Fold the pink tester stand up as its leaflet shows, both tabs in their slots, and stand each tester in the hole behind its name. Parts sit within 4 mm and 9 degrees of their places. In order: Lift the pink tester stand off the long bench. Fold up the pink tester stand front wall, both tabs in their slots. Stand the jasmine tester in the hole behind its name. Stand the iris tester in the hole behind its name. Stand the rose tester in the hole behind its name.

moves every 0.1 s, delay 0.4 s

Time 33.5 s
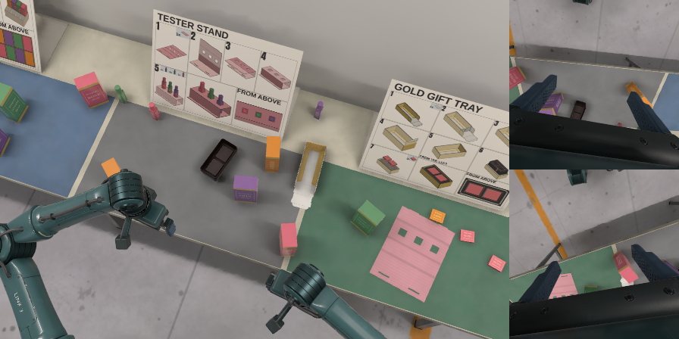C570 R518798285500600500410500544110e570748232 L435792328500600500410500544110e369768310

hold
B500499500
B501496500
B503492500
B505487500
B506483500
B506480500
B507477500
B509474500
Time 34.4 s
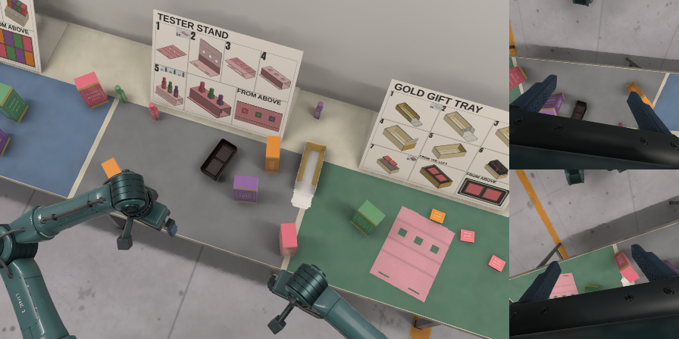C570 R519798285500600500410500544110e572748231 L436792328500600500410500544110e370768309

B510471500
B511468500
B511466500
B511465500
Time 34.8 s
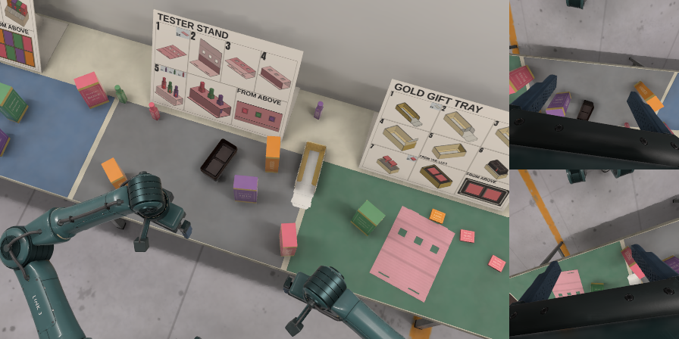C570 R528798284500600500410500544110e581748230 L445792327500600500410500544110e379768308

B512464500
B513463501
B513462501
B512462500
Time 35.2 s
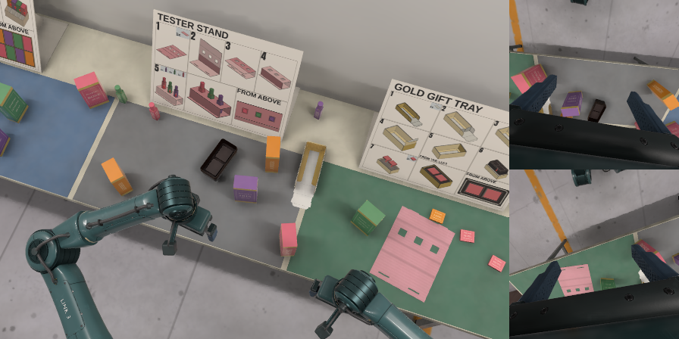C570 R543798282500600500410500544110e595748228 L460792325500600500410500544110e394768306

B512464500
B511465500
B511466500
B511468500
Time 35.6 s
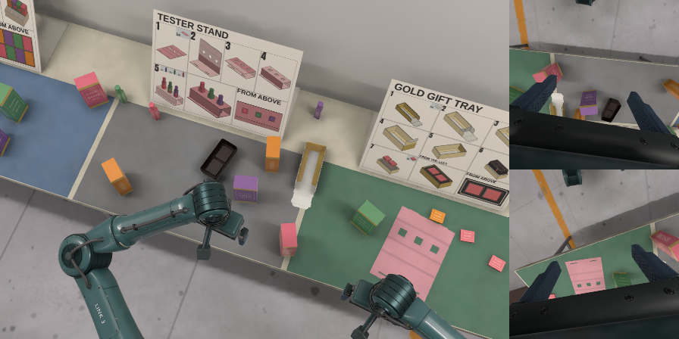C570 R560798280500600500410500544110e613748226 L477792323500600500410500544110e411768304

B510470500
B509472500
B508476500
B507479500
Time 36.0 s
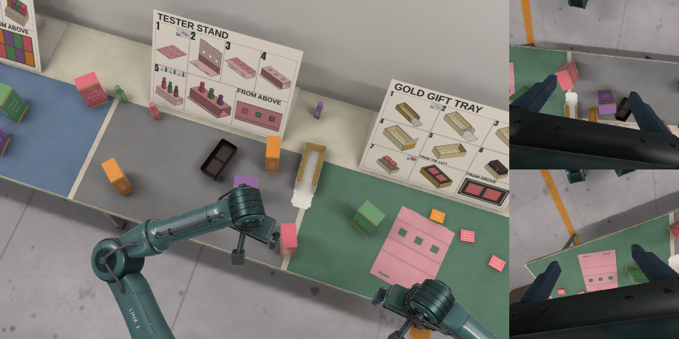C570 R577798277500600500410500544110e629748224 L494792320500600500410500544110e428768302

B506482500
B504486500
B503491500
B502495500
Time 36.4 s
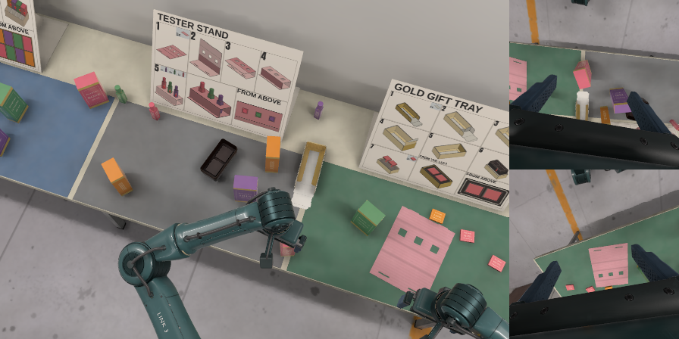C570 R590798276500600500410500544110e642748222 L507792319500600500410500544110e440768300

hold
hold
hold
hold
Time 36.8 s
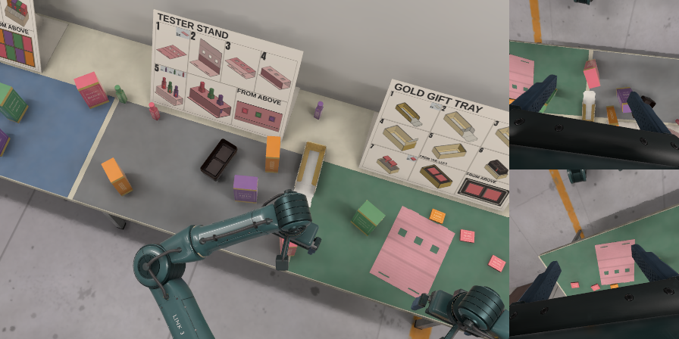C570 R596798275500600500410500544110e649748221 L513792318500600500410500544110e447768299

hold
R500502502500500500467 L502503499500499498460
R501505504 L505507497499499496460e495499497
R501509507 L507511494499498494460
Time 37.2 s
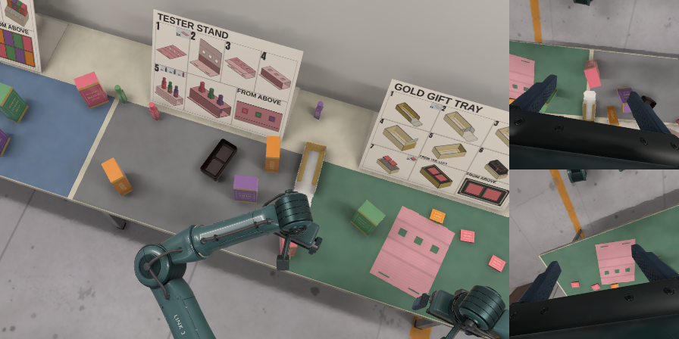C570 R596798275500600500410500544110e649748221 L514792318500600500410500544110e447768299

R501512509 L510515493499497491460e488503493
R502515512500501500500 L515520491499496487460
R503517515 L518523489498495485460
R502519517 L520525488498495484467
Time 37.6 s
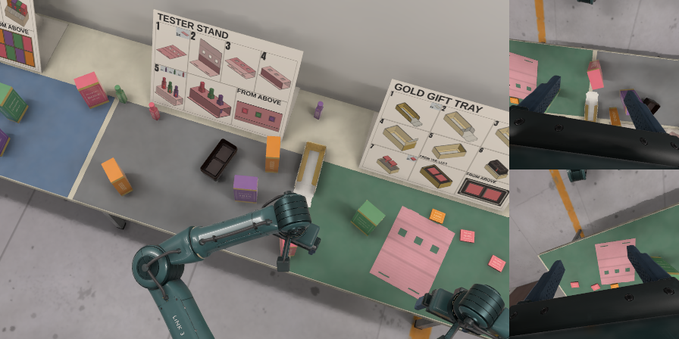C570 R597799276500600500410500544093e649748222 L515794317504600499410504543095e446768298

R501520517500501500500 L521526488498495484500
R501520517 L521526487498495483500
R502519517 L520525487498495483500
R502520517 L519525488498495483500
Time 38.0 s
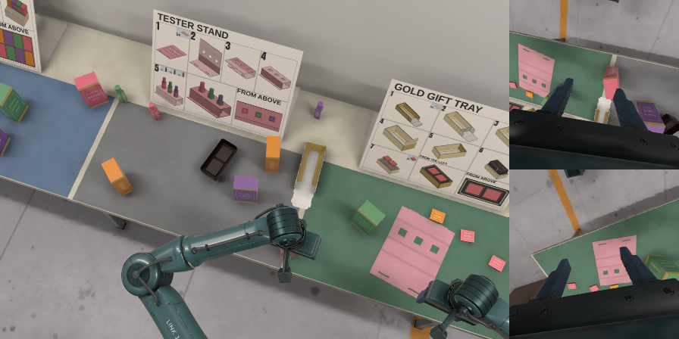C570 R598806282500600500410500544077e648751225 L522803313523597498410522536059e441771295

R502520517501501500500 L519524488498495483500
R501520517 L519524488498494483500
R502519516500501500500 L519524489498494484500
R502519516500501500500 L519524489498495484500
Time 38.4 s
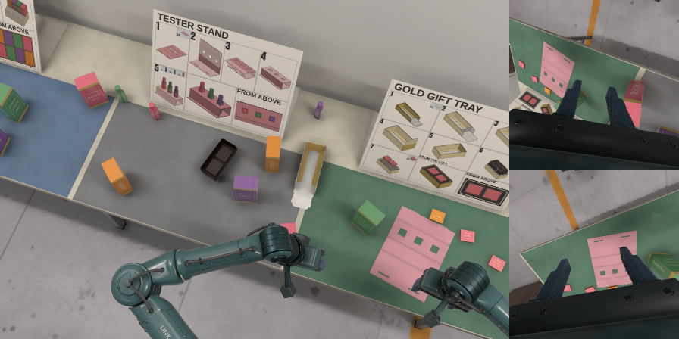C570 R598815289500600499411500545077e645756230 L531815307547588498416545529039e434777290

R502520517 L519525488498495483500
R502520517 L518525489498495483500
R502520516501501500500 L518525489498495484500
R503519517 L518525489499494484500
